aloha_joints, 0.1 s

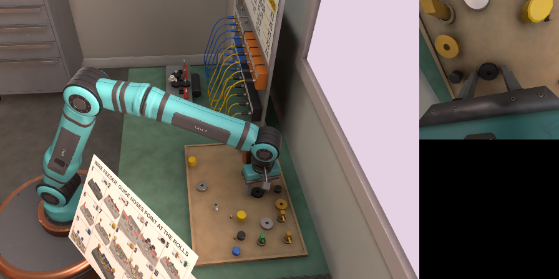R joints 40 21 83 0 76 -117, 680 -511 25, 0 0 -100, -98 21 0, 53. Base. Camera 192 -1101 1018, 32 63 -71, 90 -44 2
[0.690, 0.368, 1.441, -0.001, 1.330, -2.050, 0.48, 0.000, 0.000, 0.000]

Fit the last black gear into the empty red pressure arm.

[0.690, 0.365, 1.444, 0.004, 1.323, -2.052, 0.12, 0.000, 0.000, 0.000]
